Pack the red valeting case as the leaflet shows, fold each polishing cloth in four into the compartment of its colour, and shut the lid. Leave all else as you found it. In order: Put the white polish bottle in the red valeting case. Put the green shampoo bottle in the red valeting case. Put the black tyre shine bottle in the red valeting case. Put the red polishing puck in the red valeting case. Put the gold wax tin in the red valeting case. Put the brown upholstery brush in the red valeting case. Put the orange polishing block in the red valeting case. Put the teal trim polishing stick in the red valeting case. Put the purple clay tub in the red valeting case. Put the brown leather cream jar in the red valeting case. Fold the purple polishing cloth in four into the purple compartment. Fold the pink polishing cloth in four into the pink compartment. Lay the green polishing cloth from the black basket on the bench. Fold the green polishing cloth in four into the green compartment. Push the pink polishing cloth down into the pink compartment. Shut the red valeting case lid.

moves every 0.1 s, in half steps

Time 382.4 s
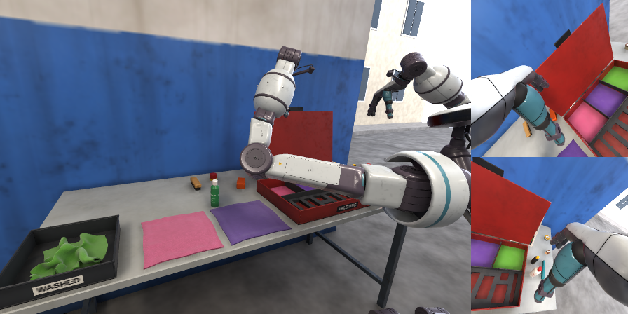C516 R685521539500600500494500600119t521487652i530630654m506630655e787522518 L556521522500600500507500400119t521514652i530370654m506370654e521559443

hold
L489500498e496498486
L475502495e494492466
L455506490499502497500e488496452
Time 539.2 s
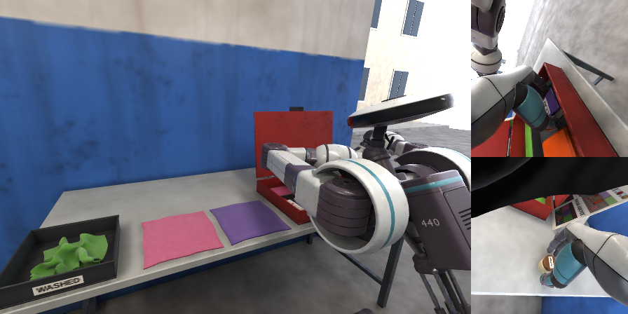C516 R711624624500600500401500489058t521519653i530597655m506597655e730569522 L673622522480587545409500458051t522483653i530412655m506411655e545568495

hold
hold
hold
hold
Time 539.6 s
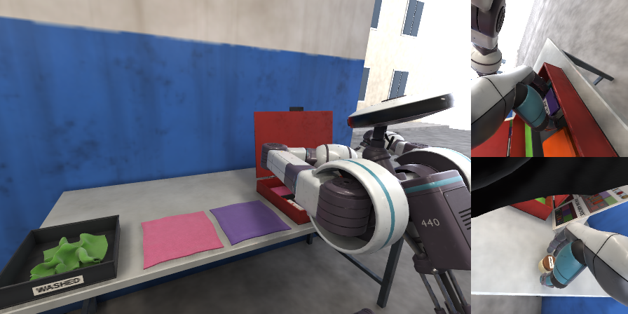C516 R711624624500600500401500489058t521519653i530597655m506597655e730569522 L673622522480587545409500458052t521483654i530412655m506411655e545568495

hold
hold
hold
Lt499508500i500501500m500501500
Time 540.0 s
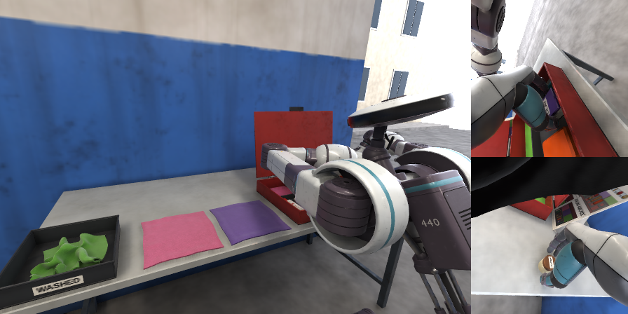C516 R711624624500600500401500489058t521519653i530597655m506597655e730569522 L673622522480587545409500458052t521483654i530412655m506411655e545568495

Lt498512499i500501500m500501500
Lt498512499i500499500m500500501
L500500500t499510499i500499500m500499500
Lt500505500m500499500
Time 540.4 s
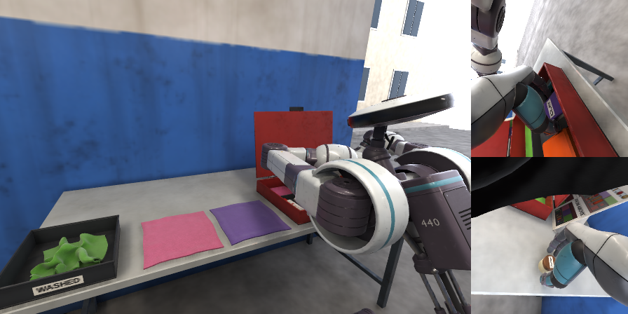C516 R712624624500600500401500489058t521519653i530597655m506597655e730569522 L673622522480587545409500458060t519492653i530411655m506411655e545568495

Lt501502500
Lt502498501i500501500
Lt503495501
Lt503493501
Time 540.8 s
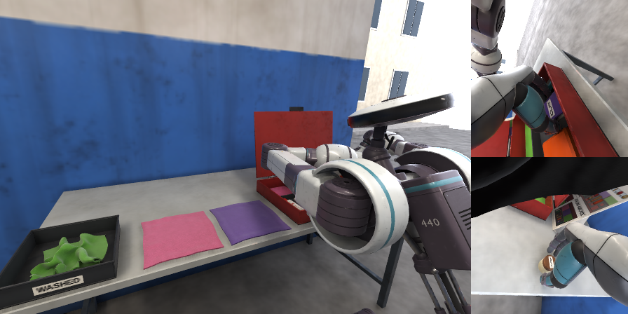C516 R711624624500600500401500489058t521519653i530597655m506597655e730569522 L673622522479587545409500458059t521491654i530411655m506410655e545568495

Lt501495500
Lt499500500
Lt499502499i500501500
Lt499504499i500501500
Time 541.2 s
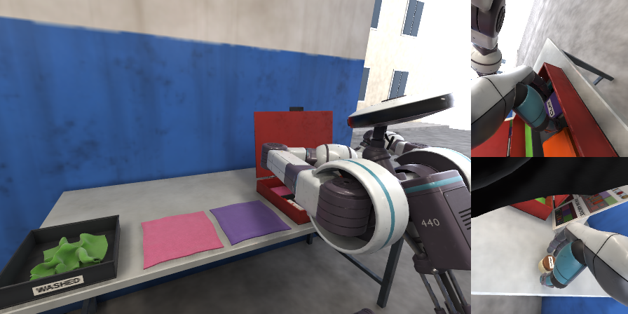C516 R711624624500600500401500489058t521519653i530597655m506597655e730569522 L673622522480587545409500458057t521488654i530411655m506410655e545568495

Li500501500
Rt500504500i500499500m500498500 Lt499501500i500500499
Rt500508500i500495500m500495500 Lt500499500i500499500
Rt500507500m500495500 Lt500498500i500500501
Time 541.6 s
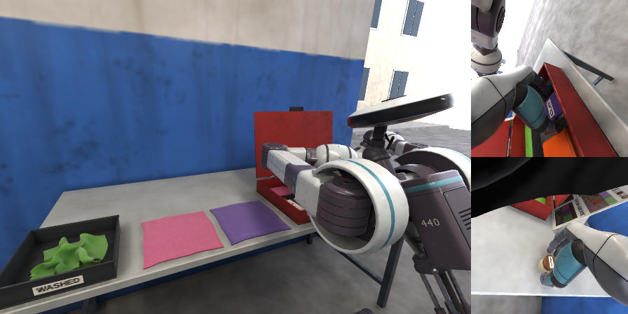C516 R712624624500600500401500489053t521522653i530596655m506596655e730569522 L673622522479587545409500458059t521490653i530411655m506410655e545568495

Rt500505500i500495500m500495500 Li500500501
Rt500504500i500495500m500495500
Rt500504500i500495500m500495500
Rt500504500i500495500m500495500
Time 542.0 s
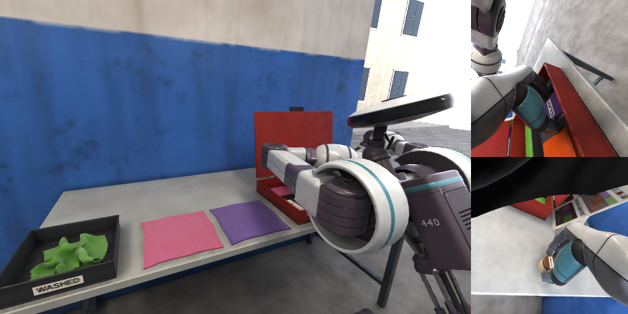C516 R711624624500600500401500489041t521528653i530589655m506589655e730569522 L673622522480587545409500458058t521489653i530411656m506410655e545568495

Rt500504500i500495500m500495500
Rt500505500i500495500m500495500
Rt500501500i500499500m500495500
Rm500498500
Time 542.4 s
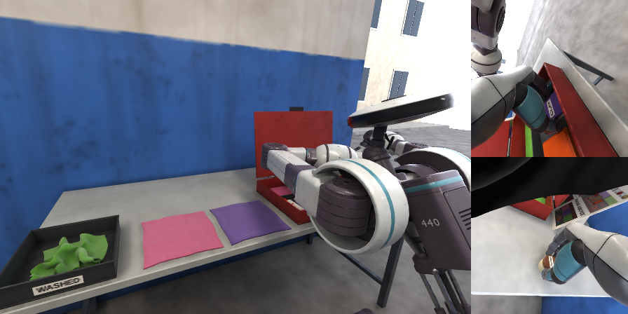C516 R711624624500600500401500489034t521530654i530585655m506584655e730569522 L673622522480587545409500458058t521489653i530411656m506410655e545568495

Rt500505498i500497499m500499499
Rt501510498i500494499m500498499
hold
hold
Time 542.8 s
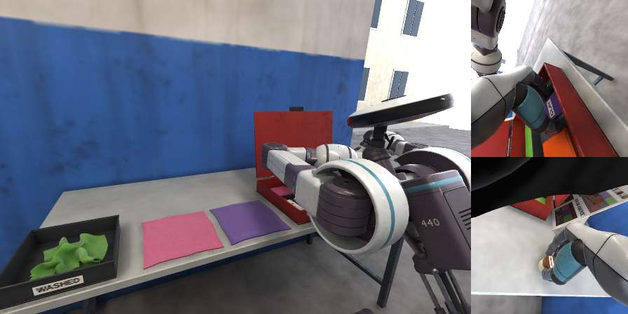C516 R712624624500600500401500489032t522532653i530585655m505584655e730569522 L673622522480587545409500458058t521489653i530411655m506410655e545568495

Ri500494499
hold
Rt500509498
Rm500497499
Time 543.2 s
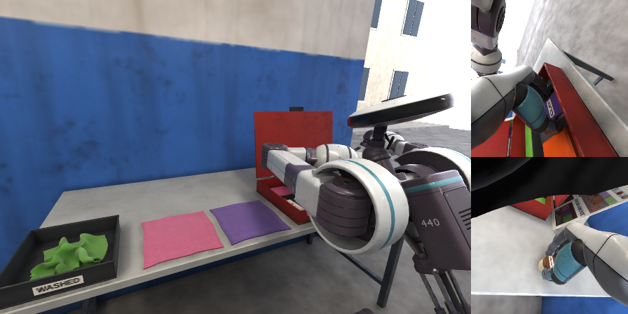C516 R712624624500600500401500489032t522532653i530585655m505584655e730569522 L673622522480587545409500458058t521489653i530411655m506410655e545568495

hold
hold
Rt501510498i499493498
hold
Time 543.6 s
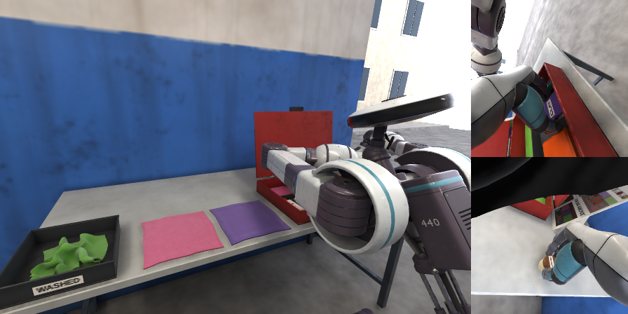C516 R711624624500600500401500489032t521532653i530585655m505584655e730569522 L673622522480587545409500458058t521489653i530411655m506410655e545568495

hold
Rm501496499
hold
hold
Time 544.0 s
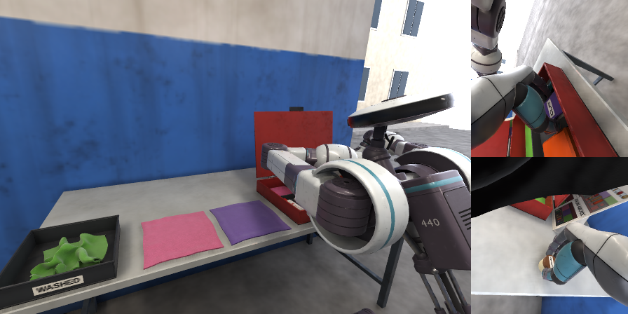C516 R711624624500600500401500489032t521532653i530585654m506584655e730569522 L673622522480587545409500458058t521489653i530411655m506410655e545568495

Rt501511498
hold
Ri500492498
Rt502512497
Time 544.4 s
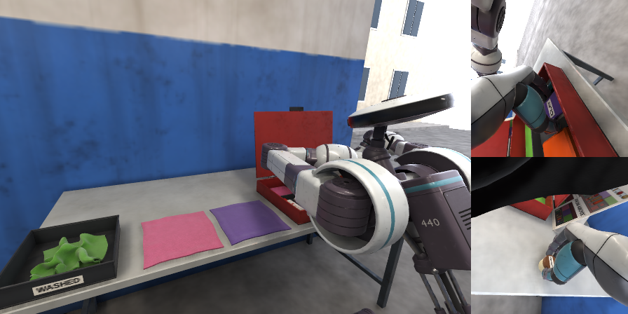C516 R711624624500600500401500489032t521532653i530584654m506584655e730569522 L673622522480587545409500458058t521489653i530411655m506410655e545568495

hold
hold
hold
hold
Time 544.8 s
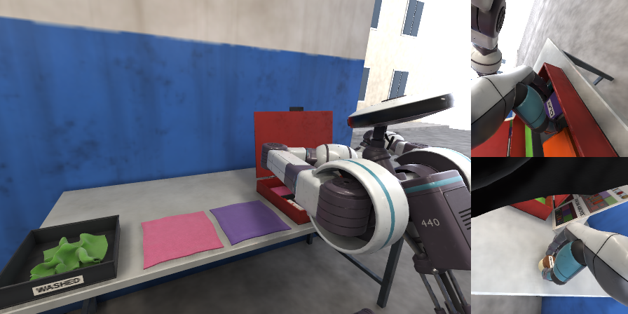C516 R711624624500600500401500489032t522532653i530584654m506584655e730569522 L673622522480587545409500458058t521489653i530411655m506410655e545568495

hold
hold
hold
hold
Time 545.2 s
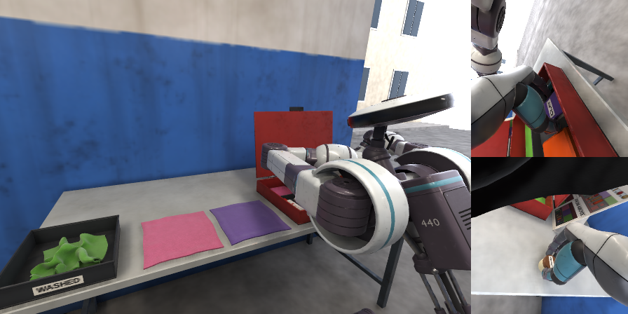C516 R711624624500600500401500489032t522532653i530584654m506584655e730569522 L673622522480587545409500458058t521489653i530411655m506410655e545568495

hold
hold
hold
hold
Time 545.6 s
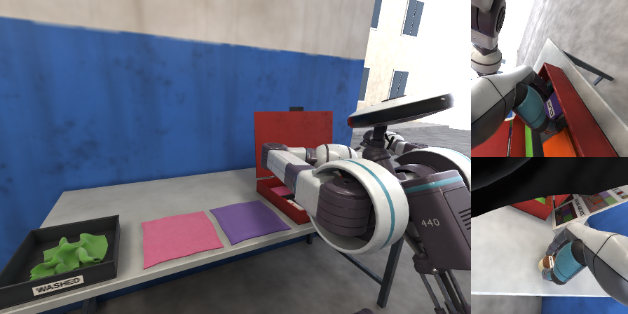C516 R711624624500600500401500489032t522532653i530584654m506584655e730569522 L673622522480587545409500458058t521489653i530411655m506410655e545568495

hold
hold
hold
hold
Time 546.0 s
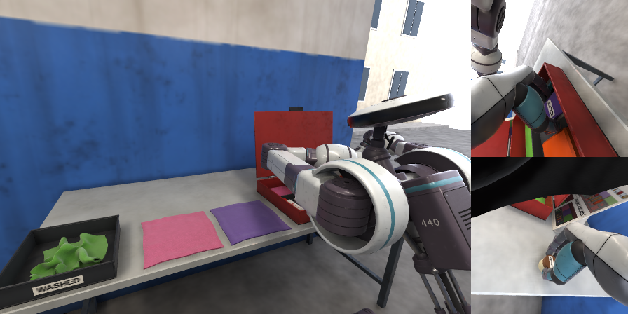C516 R711624624500600500401500489032t522532653i530584654m506584655e730569522 L673622522480587545409500458058t521489653i530411655m506410655e545568495

hold
hold
hold
hold
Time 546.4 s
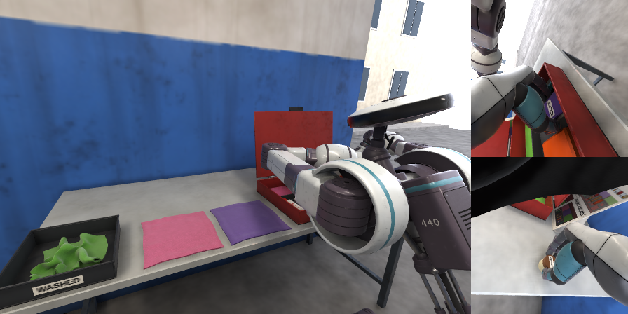C516 R711624624500600500401500489032t522532653i530584654m506584655e730569522 L673622522480587545409500458058t521489653i530411655m506410655e545568495

hold
hold
hold
hold
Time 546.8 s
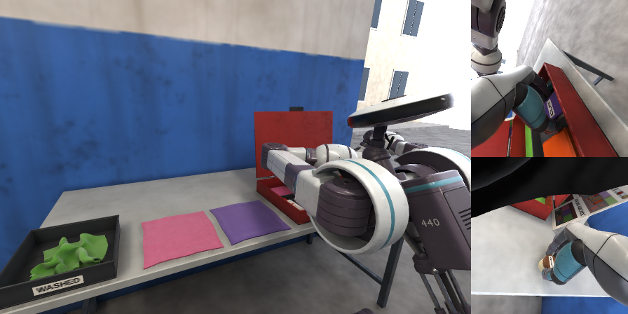C516 R711624624500600500401500489032t522532653i530584654m506584655e730569522 L673622522480587545409500458058t521489653i530411655m506410655e545568495

hold
hold
hold
hold
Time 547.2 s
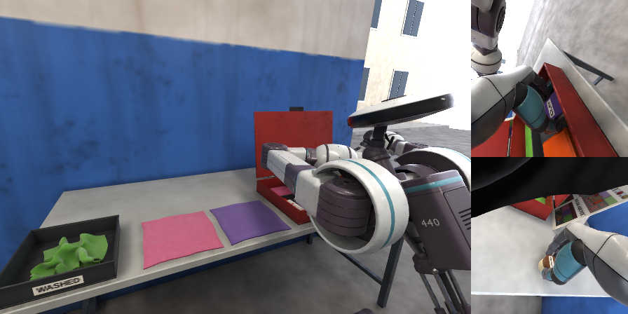C516 R711624624500600500401500489032t522532653i530584654m506584655e730569522 L673622522480587545409500458058t521489653i530411655m506410655e545568495

hold
hold
hold
hold
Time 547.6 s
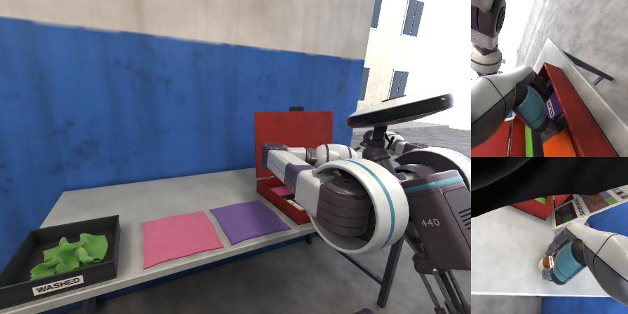C516 R711624624500600500401500489032t522532653i530584654m506584655e730569522 L673622522480587545409500458058t521489653i530411655m506410655e545568495

R500494500 L501486498
R500488500 L503466495
R501480498 L502444492
R501474498 L499428490
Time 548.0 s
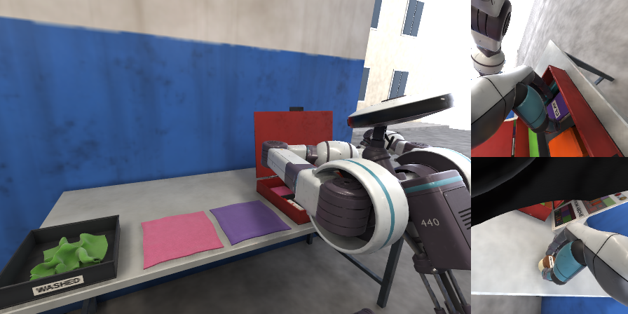C516 R712622624500600500401500489032t522532653i530584654m506584655e731569522 L673616521480587545409500458058t521489653i530411656m506410655e546565495

R502466497 L475426488e477444492
R500460496 L449430485t499499500e451408481
R499456490 L426442481e428418473
R498454483 L416454477e417452468
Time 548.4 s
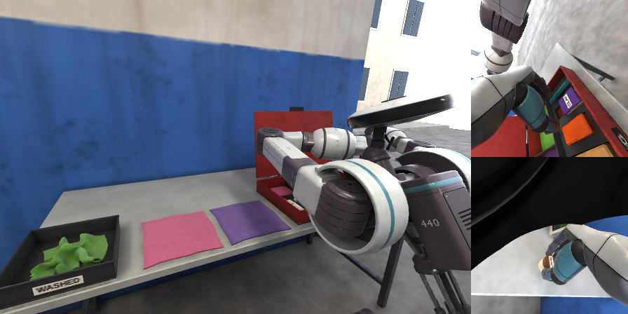C516 R712614623500600500401500489032t522532653i530584654m506584655e732566521 L664602518479587545409500458058t520489653i530411656m506410655e536550491

R495452472 L410464476t500499500e412478465
R489458459 L408474475e409486462
R487464446 L406484476494498499500e405498457
R483464442t501511498m500496498 L402488478490498497500e400506449
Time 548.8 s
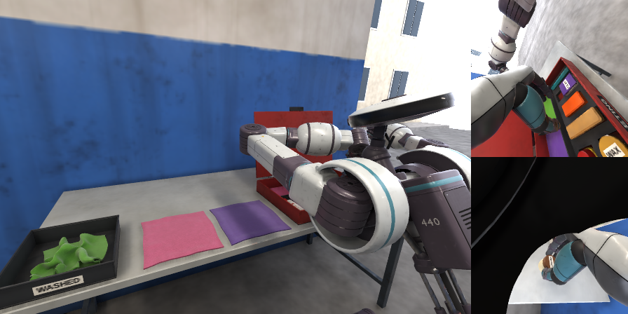C516 R710606616501600500401501489032t522532653i530584654m506584655e742564513 L648596514480587545409501459057t520488653i530411656m506410655e517547483

R479472437 L400492477488500497500e401530448
R475476435499498502500 L401490480490500497500e404534443
R474486432499494502500 L403494481490500497500
R474490432499492502500 L403492481490500497500
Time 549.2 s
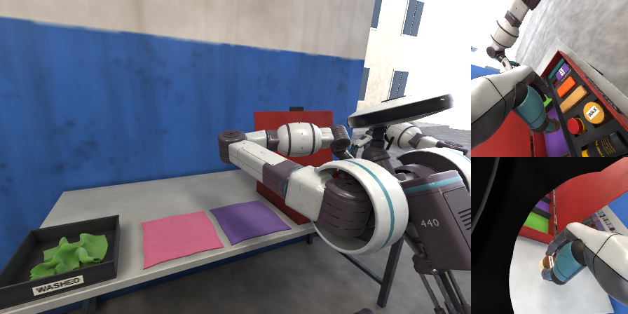C516 R706601603502600501401502488032t522531653i530584654m506583654e754564502 L627594509483590539409501458057t520488653i530411656m506410655e496553471

R471494435498490503500 L402492483488498497500
R468496435498488503500 L402494483488498497500e414510416
R467496437499488502500 L402494483489500496500
R467494437499490502500 L400496482490500497500
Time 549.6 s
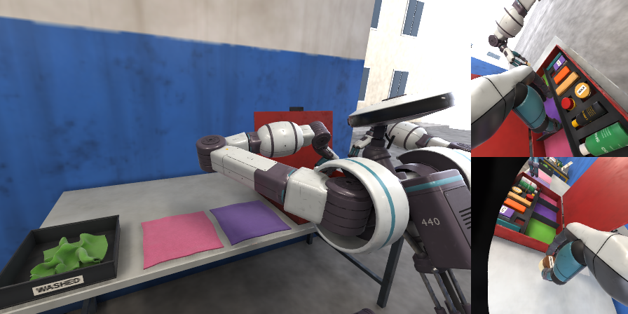C516 R698599587501600501402501480032t522531653i530584654m506583654e760564495 L604592504486594532409501458057t520488653i530411656m506410655e477556453

R465496436497490501500 L400498482490500497500
R463496435497490501500 L401496484490500497500
R462498437497490501500 L401498484488500497500e443512403
R461498439499490502500 L402498483488498497500e449510404
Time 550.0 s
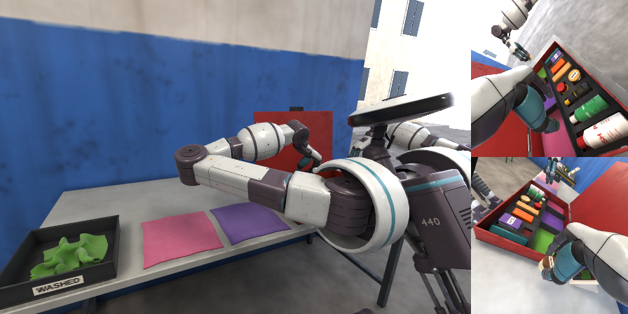C516 R691598574501600501404502473032t522531653i530584654m506583654e765564489 L583591500489596526409500459057t520488653i530411656m506410655e463560432

R460498440499490502500 L403498484490498497500e455514405
R460500440499490502500e512500484 L402498483490500497500e461516406
R459500442499490502500e509494484 L401498484490500497500e468514408
R458500441496492502500 L400498486490500497500e475512412
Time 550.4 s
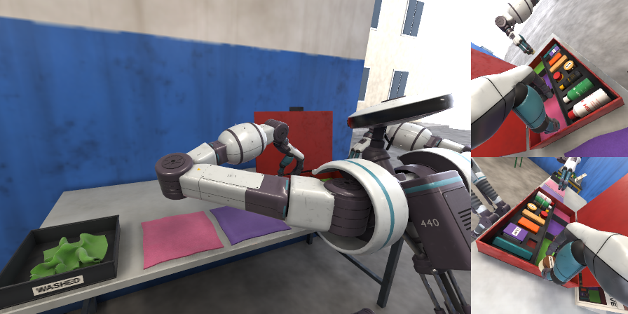C516 R682598561501600502406502466032t522531653i530584654m506583654e767564485 L563590496492598520409500459057t520488653i530411656m506410655e455563412

R455506442496492502500 L401500484490500497500e481512417
R453508445499494502500 L401500484490500497500e485510422
R454514448500496500500 L402504485489500498500e487510430
R455518449499496502500 L402502485491498499500e491506435
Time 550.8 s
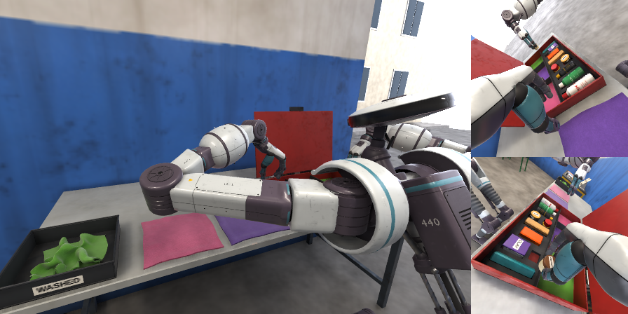C516 R673600549501600501407501462032t522531653i530584654m506583654e769564483 L542590492494599514409501459057t520488653i530411656m506410655e451566394

R457526455499494502500 L402504485492498498500e493506436
R462530462499494502500 L402506485492500498500e495504440
R474538473 L401510487492500498500
R485540487 L400510489494500499500
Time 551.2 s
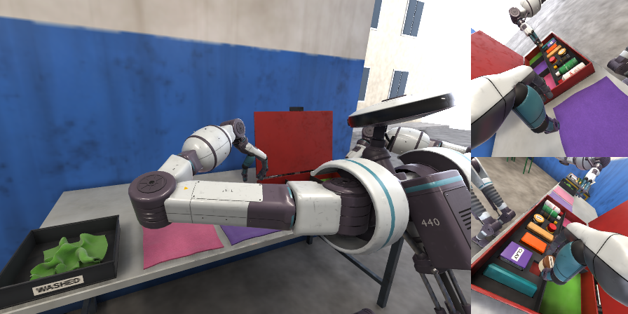C516 R665606541501600501409501459032t522531653i530584654m506583654e769565482 L521591489497600509409501459057t520488653i530411656m506410655e450567381

R492542493 L401516487492500498500
R495532497 L401514487491500499500
R498526499 L401518487491500499500e500500468
R500518500 L405522485492500498500e501498470
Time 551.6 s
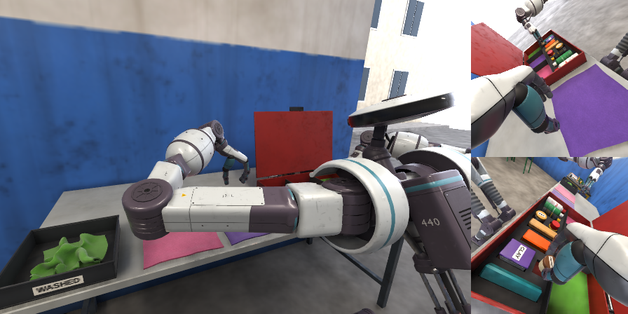C516 R664614540500600500409500459032t522531653i530584654m506583654e769566482 L501595486499600504409501459057t520488653i530411656m506410655e450569372

L415528483494500499500
L426536485495500501500
R498500499 L444542489
L466544492
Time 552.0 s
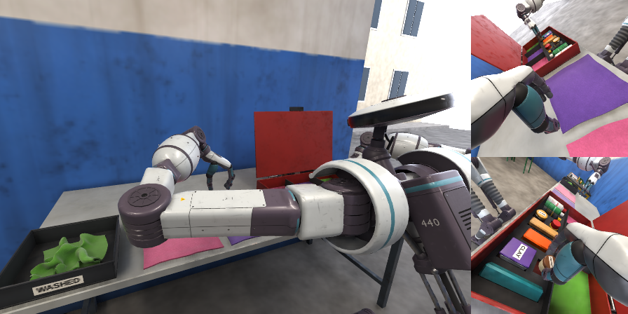C516 R663615540500600500409500459032t522531653i530584654m506583654e769566482 L485602483500600500409500459057t520488653i530411656m506410655e450570367

L478538494
L484528496
L492514498
L498504499
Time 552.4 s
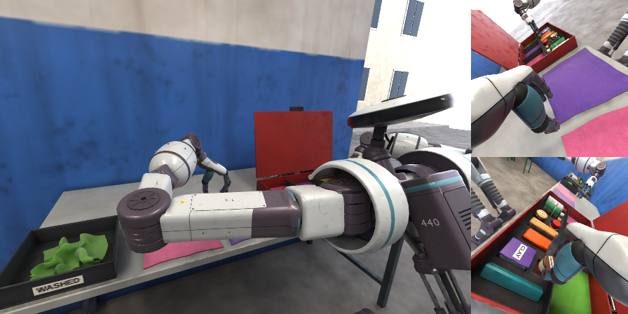C516 R663615540500600500409500459032t522531653i530584654m506583654e769566482 L481608482500600500409500459057t520488653i530411656m506410655e450571365

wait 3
R500500500
R503502499498500499500
R503506499
R501508498498500499500
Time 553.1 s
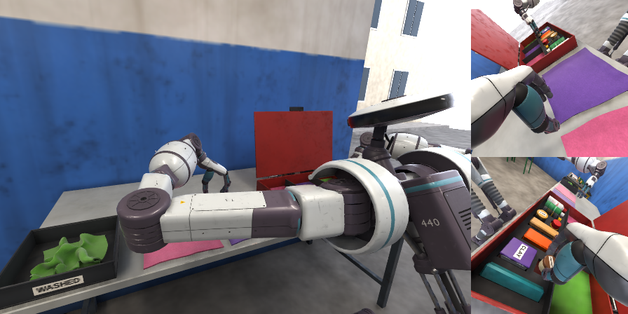C516 R664616540500600500409500459032t522531653i530584654m506583654e769566482 L481608481499600500409499459057t520488653i530411656m506410655e450571365

R500508500
R502506501
R502508501498500499500
R500508500
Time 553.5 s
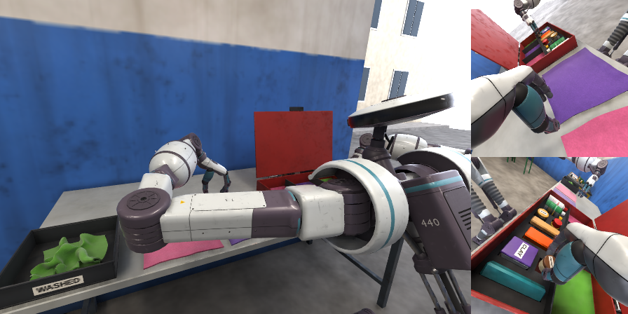C516 R664617540501600499409500459032t522531653i530584654m506583654e769566482 L481608481499600500409499459057t520488653i530411656m506410655e450571365

R500508500
R500508500
R500508500
R500508500
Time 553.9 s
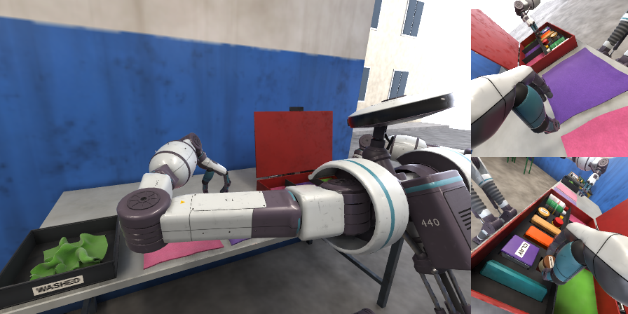C516 R664619540501600498409500459032t522531653i530584654m506583654e769566482 L481608481499600500409499459057t520488653i530411656m506410655e450571365

R500510500
R500510500
R500508500
R500508500
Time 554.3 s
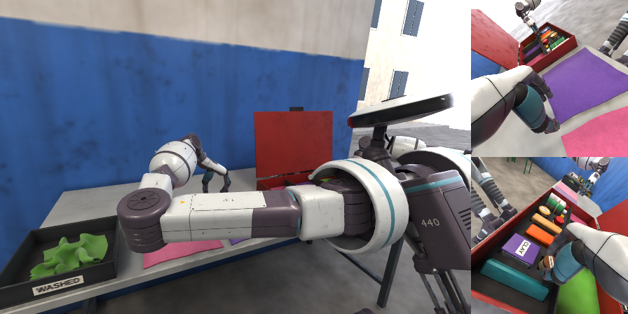C516 R664621540501600498409500459032t522531653i530584654m506583654e769567482 L481608482499600500409499459057t520488653i530411656m506410655e450571365

R500508500
R500506500
R500504500
hold
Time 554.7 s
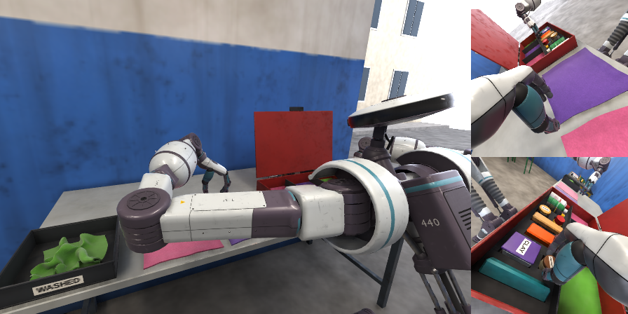C516 R664623540501600498409500459032t522531653i530584654m506583654e769567482 L481608482499600500409499459057t520488653i530411656m506410655e450571365

hold
hold
hold
hold
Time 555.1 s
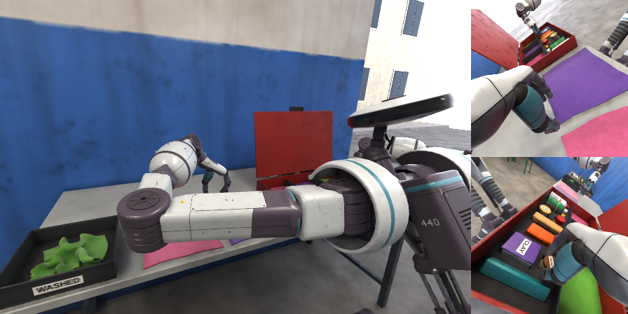C516 R664623540501600498409500459032t522531653i530584654m506583654e769567482 L481608481499600500409499459057t520488653i530411656m506410655e450571365

hold
hold
hold
hold
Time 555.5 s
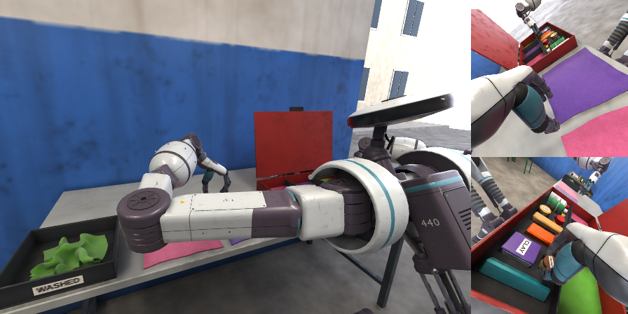C516 R664623540501600498409500459032t522531653i530584654m506583654e769567482 L481608481499600500409499459057t520488653i530411656m506410655e450571365

hold
hold
hold
hold
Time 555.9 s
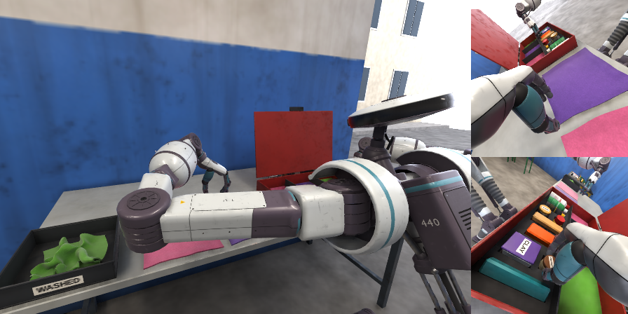C516 R664623540501600498409500459032t522531653i530584654m506583654e769567482 L481608481499600500409499459057t520488653i530411656m506410655e450571365

hold
hold
hold
hold
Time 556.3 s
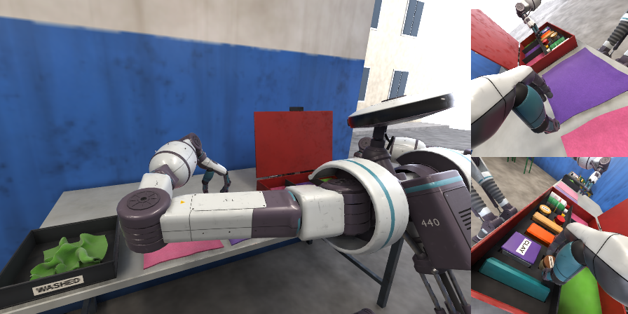C516 R664623540501600498409500459032t522531653i530584654m506583654e769567482 L481608481499600500409499459057t520488653i530411656m506410655e450571365

hold
hold
hold
hold
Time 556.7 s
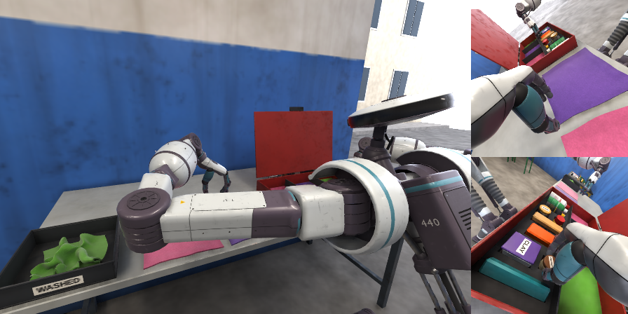C516 R664623540501600498409500459032t522531653i530584654m506583654e769567482 L481608481499600500409499459057t520488653i530411656m506410655e450571365

hold
hold
hold
hold
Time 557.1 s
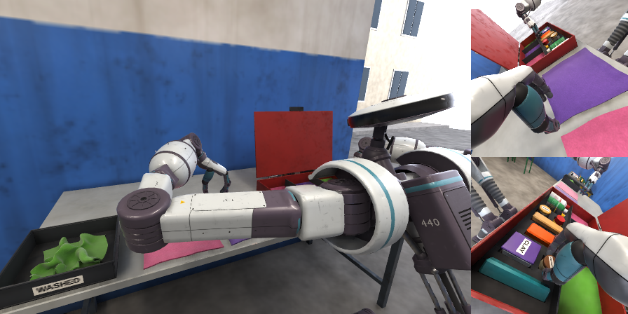C516 R664623540501600498409500459032t522531653i530584654m506583654e769567482 L481608481499600500409499459057t520488653i530411656m506410655e450571365

hold
hold
hold
hold
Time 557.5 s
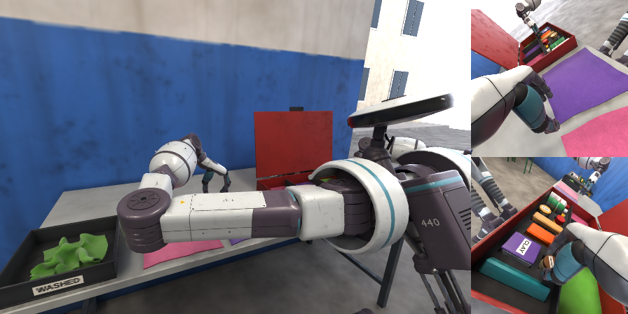C516 R664623540501600498409500459032t522531653i530584654m506583654e769567482 L481608481499600500409499459057t520488653i530411656m506410655e450571365

hold
hold
hold
hold
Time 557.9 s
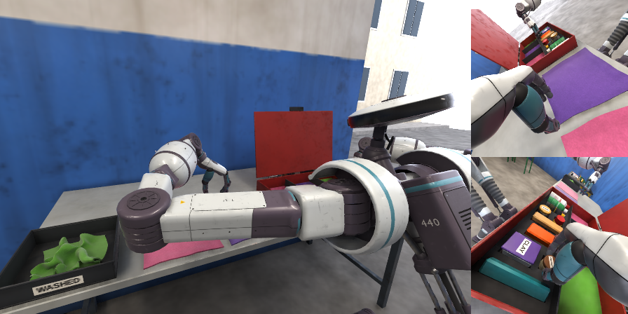C516 R664623540501600498409500459032t522531653i530584654m506583654e769567482 L481608481499600500409499459057t520488653i530411656m506410655e450571365

hold
hold
hold
hold
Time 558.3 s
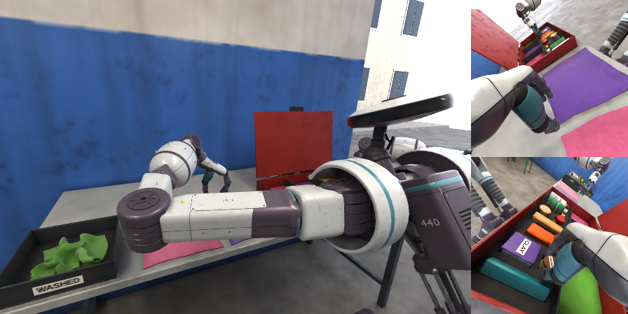C516 R664623540501600498409500459032t522531653i530584654m506583654e769567482 L481608481499600500409499459057t520488653i530411656m506410655e450571365

hold
hold
hold
hold
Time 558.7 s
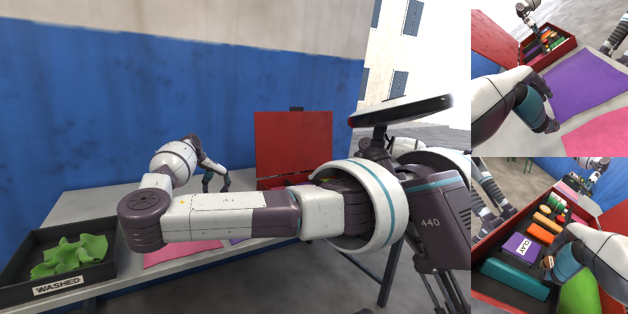C516 R664623540501600498409500459032t522531653i530584654m506583654e769567482 L481608481499600500409499459057t520488653i530411656m506410655e450571365

hold
hold
hold
hold
